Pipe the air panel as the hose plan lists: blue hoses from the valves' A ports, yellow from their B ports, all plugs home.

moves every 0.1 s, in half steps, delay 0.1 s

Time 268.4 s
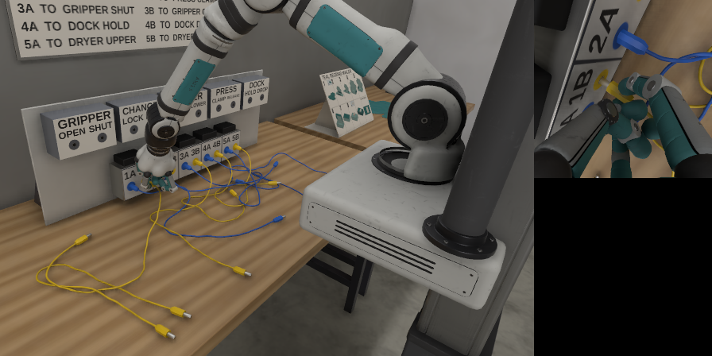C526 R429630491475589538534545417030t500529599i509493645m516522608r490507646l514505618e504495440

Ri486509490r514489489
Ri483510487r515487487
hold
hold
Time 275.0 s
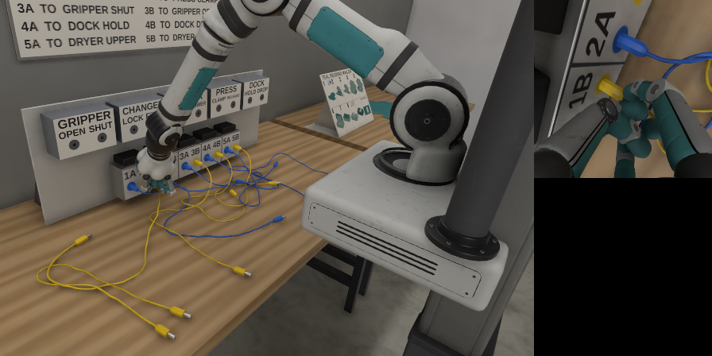C526 R429631492472585544527551418028t500529599i509500644m516522608r497510644l514505618e503497439

R505498497
R508498498r506483489
R504496500
hold
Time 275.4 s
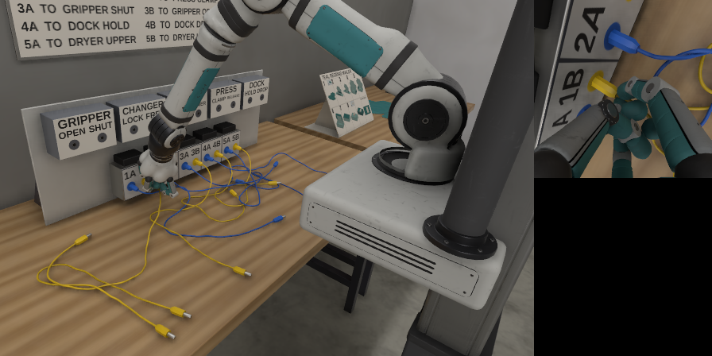C526 R431632491471585544526552418027t500529599i505494643m516522608r493504643l514505619e503495439

hold
hold
Ri511501504r498509503
hold
hold
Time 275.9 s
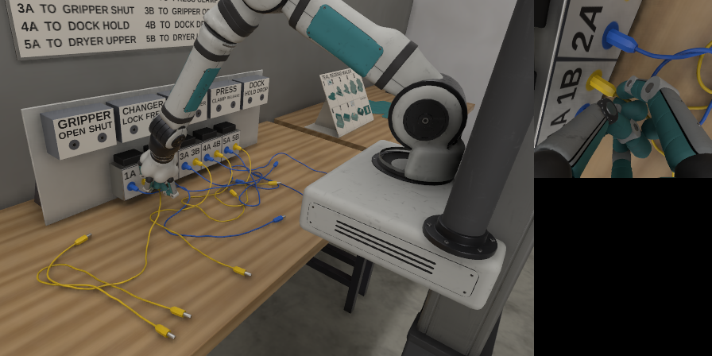C526 R430631491471585544526552419029t500529599i510496645m516522608r493509645l514505619e503495439

hold
Rr499502501
hold
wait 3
R520484486
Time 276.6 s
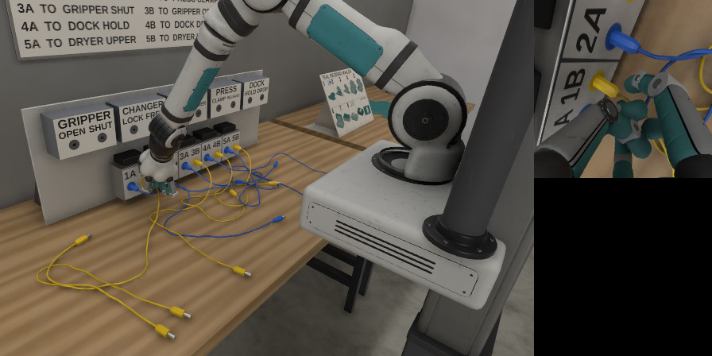C526 R430631491471585545526552419032t500529599i515495647m516522608r491513647l514505618e504495439

R535470472500498500500
R542464461499490498500
R541470456497482495500
R534478456496474493500
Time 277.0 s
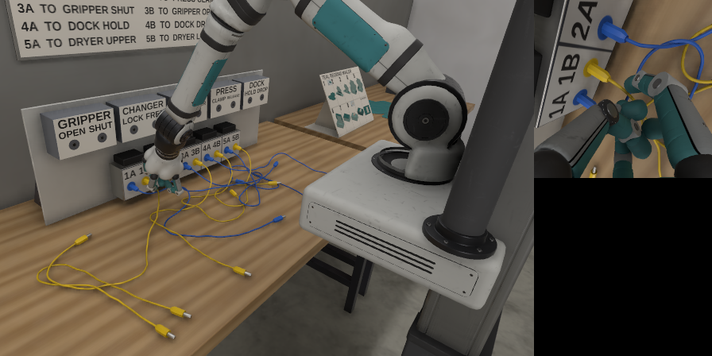C526 R437625484469585542531551420032t500529598i515495647m516522608r491513647l514505619e509485435

R527484456496468493500
R521490457498466492500
R516494457498466492500
R513496460496466493500
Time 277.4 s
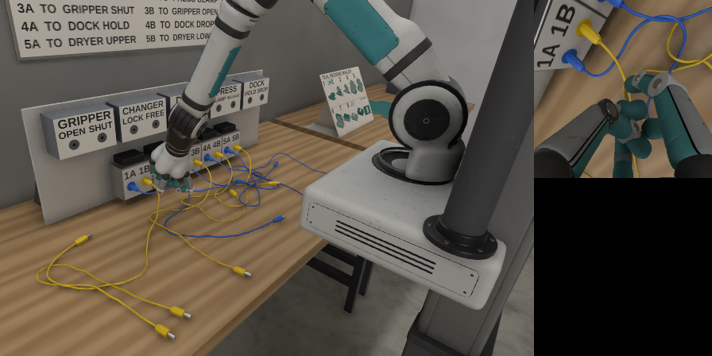C526 R442622474465588533552547429032t500529599i515495647m516522608r491513647l514505619e513480433

R513498460494466494500
R511498461495464496500
R512500462497464495500
R512500462497466495500
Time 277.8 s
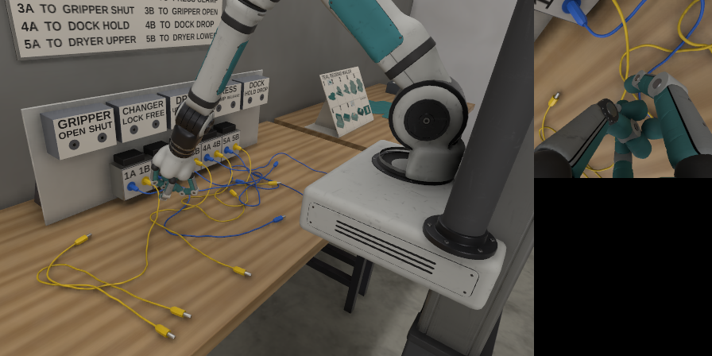C526 R444622464462590519574542447032t500529598i515495647m516522608r491513647l514505619e515477432

R511498463495466496500
R509498464495464496500
R510500466495464496500
R511500468496466498500
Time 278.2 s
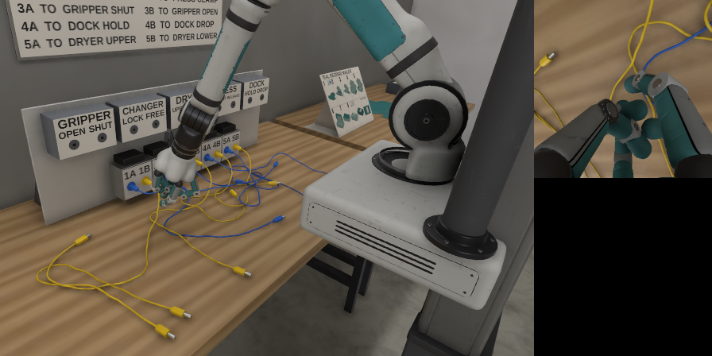C526 R445622456462592508585539465032t500529599i515495647m516522608r491513647l514505619e516476432

R511498468496466498500
R510498466496464498500
R508498467496464498500
R507498470496466498500
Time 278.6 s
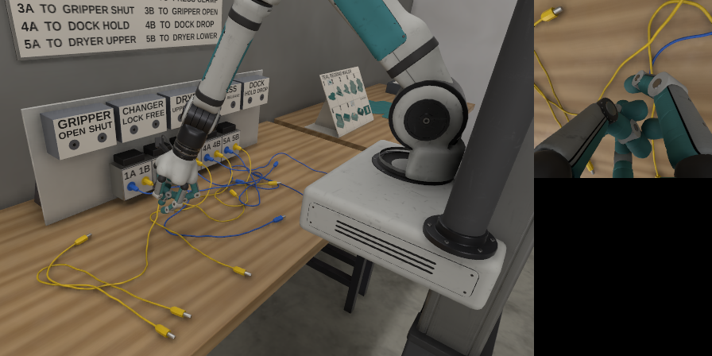C526 R447622448464593494593536492032t500529599i515495647m516522608r491513647l514505619e517476431

R507498470496466498500
R509498469496464498500
R509498469497464499500
R507498470497464499500
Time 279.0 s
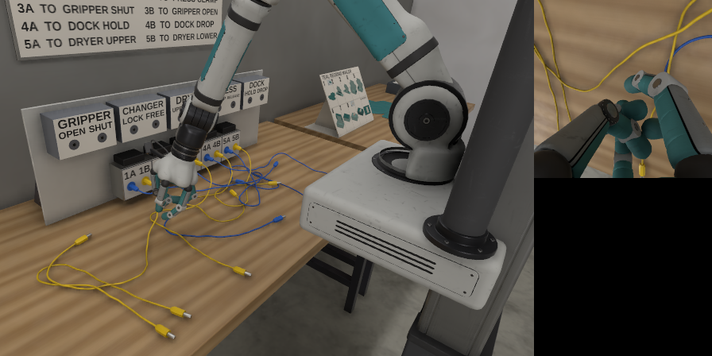C526 R448622441468593484593534513032t500529599i515495647m516522608r491513647l514505619e516476431

R507498470496464498500
R506498471496466498500
R507498473497468499500
R507498484497480499500
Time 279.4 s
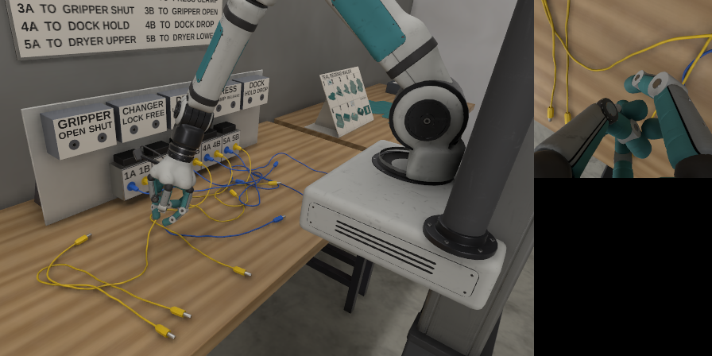C526 R449622434475593475587534537032t500528599i515495647m516522608r491513647l514505618e515477430

R504498495
hold
hold
R504498488498486501500
